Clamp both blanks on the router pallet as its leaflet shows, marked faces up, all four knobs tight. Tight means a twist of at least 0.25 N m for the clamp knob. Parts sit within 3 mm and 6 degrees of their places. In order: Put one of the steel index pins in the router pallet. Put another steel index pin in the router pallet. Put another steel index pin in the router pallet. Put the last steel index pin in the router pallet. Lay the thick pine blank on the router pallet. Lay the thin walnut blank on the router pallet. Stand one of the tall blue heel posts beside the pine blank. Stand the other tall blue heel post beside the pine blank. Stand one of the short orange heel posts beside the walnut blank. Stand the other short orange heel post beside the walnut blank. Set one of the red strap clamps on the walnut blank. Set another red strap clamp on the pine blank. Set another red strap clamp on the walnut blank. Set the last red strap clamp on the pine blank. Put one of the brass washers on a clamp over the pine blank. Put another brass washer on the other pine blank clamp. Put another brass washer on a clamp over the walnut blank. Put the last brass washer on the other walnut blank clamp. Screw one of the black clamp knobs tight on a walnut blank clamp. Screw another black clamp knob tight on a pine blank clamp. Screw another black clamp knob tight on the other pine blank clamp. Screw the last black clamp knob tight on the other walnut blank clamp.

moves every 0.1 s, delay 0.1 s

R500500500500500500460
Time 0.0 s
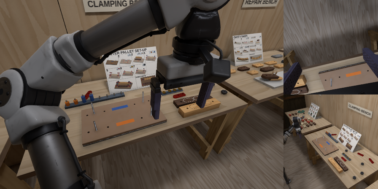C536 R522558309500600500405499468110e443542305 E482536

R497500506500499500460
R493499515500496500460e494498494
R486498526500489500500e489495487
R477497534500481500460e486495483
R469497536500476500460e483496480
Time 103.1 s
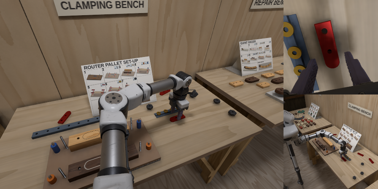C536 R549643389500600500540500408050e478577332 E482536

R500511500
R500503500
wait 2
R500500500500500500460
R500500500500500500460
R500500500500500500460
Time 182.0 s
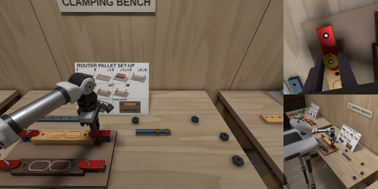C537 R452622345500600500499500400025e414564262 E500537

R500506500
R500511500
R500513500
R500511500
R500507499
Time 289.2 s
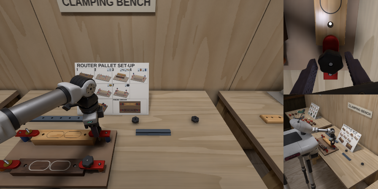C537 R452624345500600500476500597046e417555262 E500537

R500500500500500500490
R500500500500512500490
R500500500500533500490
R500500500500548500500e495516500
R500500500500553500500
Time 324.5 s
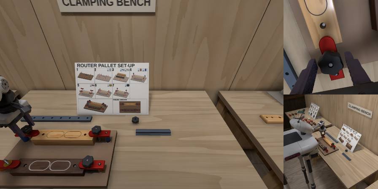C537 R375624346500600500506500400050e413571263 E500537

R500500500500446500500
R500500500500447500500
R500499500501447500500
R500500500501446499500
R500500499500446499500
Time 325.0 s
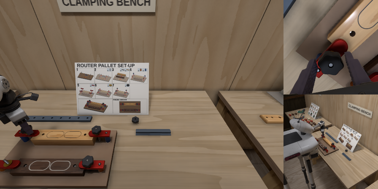C537 R375624346500600500588500452050e413570263 E500537

R500500500500447500500
R500500501500447500500
R500500500501446500500
R500500500500446500500
R500500500500446500500
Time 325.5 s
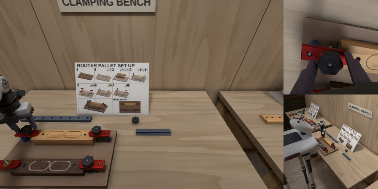C537 R375624346500600500587500548050e414568263 E500537

R500500501500446500500e501499500
R500500499501447500500
R500500499501447499500
R500500500500446499500
R500500501500446500500
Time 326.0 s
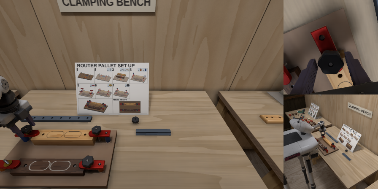C537 R375624346500600500506500600050e414567263 E500537

R500499501500447500500
R500499499500447500500
R500500500500446500500
R500500500500450499500
R500500500500469500500
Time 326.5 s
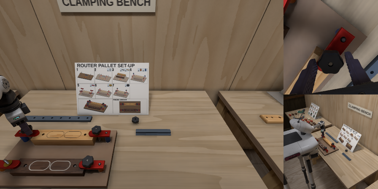C537 R375624346500600500419500559050e415564264 E500537

R500500500500489500500
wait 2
R500500500500500500460
R500500500500500500460
R500500500500500500460
hold
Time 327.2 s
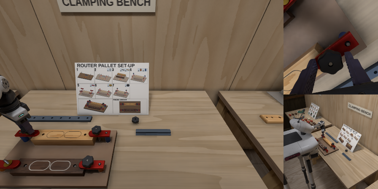C537 R375624346500600500410500543050e415563264 E500537

R500500500500500500460
R500500500500500500490
R500500500500504500490
R500500500500522500490
R500500500500542500500
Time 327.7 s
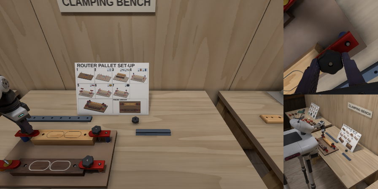C537 R375624346500600500411500545040e415563264 E500537

R500500500500552500500
R500500500500554500500
R500500500500554501500
R500500500500554501500
R500500500500554500500
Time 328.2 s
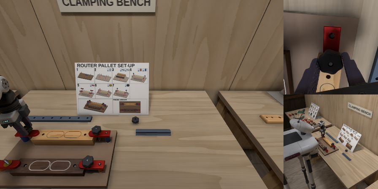C537 R375624346500600500490500600040e414566264 E500537

R500500501500553500500
R500500501500553501500
R500500501500554501500
R500500501500554501500
R500500501500554501500
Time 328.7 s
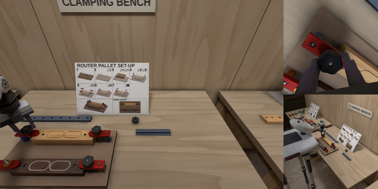C537 R375624345500600500572500569040e414568263 E500537

R500500501500554501500
R500500501500554501500
R500500501500554501500
R500500501500554501500
R500500501500554501500
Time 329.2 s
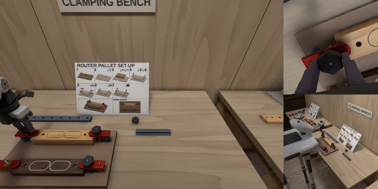C537 R375624345501600500597499476040e414569264 E500537

R501500501500554501500
R501500501501554501500
R501500501501554501500
R501500501501554501500
R501500501501554501500
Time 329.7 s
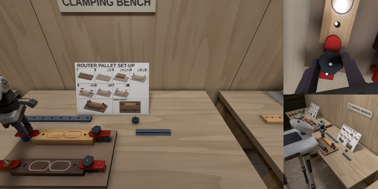C537 R375624345501600499531499405040e413571264 E500537

R501500501501554500500
R501500500500554500500
R501500500500554500500
R501500500500550500500
R501500500500531500500
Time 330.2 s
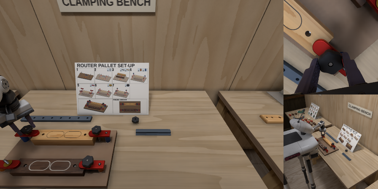C537 R375624346500600500436500423040e413572264 E500537

R501499500500511500500
hold
hold
R501499500500500500514
R501499500500500500510
hold
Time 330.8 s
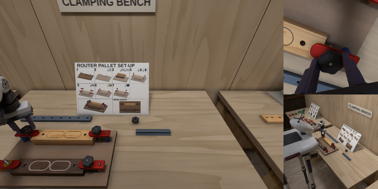C537 R375625346500600500417500444040e413572264 E500537

hold
R500501500500496500500
R499501500500477500500
R500500500500457500500
R500500500501448500500
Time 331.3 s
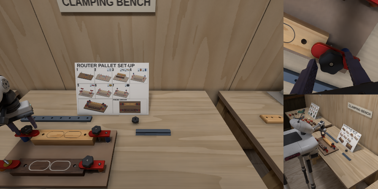C537 R375624346500600500426500433050e413572264 E500537

R500500500501447500500
R500500499500447499500
R500500500500446499500
R500500500500446500500
R500499500500446500500
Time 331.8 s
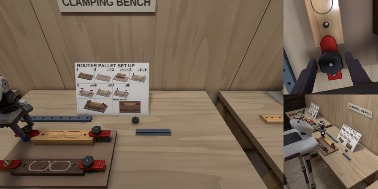C537 R375625346500600500526500403050e413571264 E500537

R500499500501447500500
R500500500501447500500
R500501500500446499500
R500500500500446499500e500501501
R500500500500446500500
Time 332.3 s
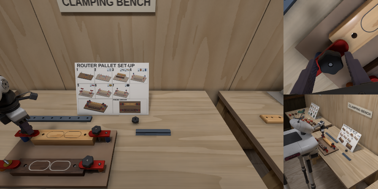C537 R375624346500600500592500461050e414569263 E500537

R500500500500447500500
R500500500500447500500
R500500500500446500500
R500500500501446500500
R500500500501446500500
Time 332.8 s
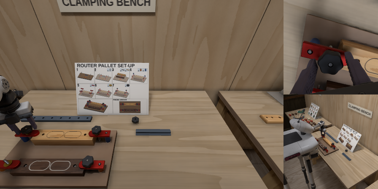C537 R375625346500600500582500557050e414568264 E500537

R500500500500447500500
R500500500500447499500
R500500500500446499500
R500500500500446500500
R500499500500447500500
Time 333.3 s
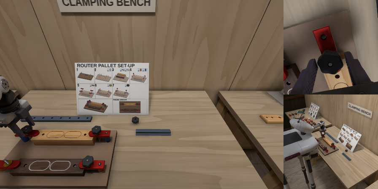C537 R375625346500600500496500600050e414566264 E500537

R500499500500447500500
R500500500500446500500
R500500500501450500500
R500500500501469500500
R500500500500488500500
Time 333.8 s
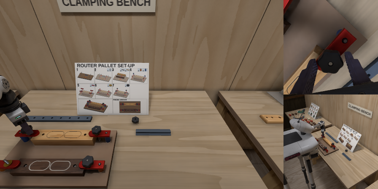C537 R375624346500600500415500552050e415564264 E500537

hold
hold
R500500500500501500460
R500500500500501500460
R500500500500500500460
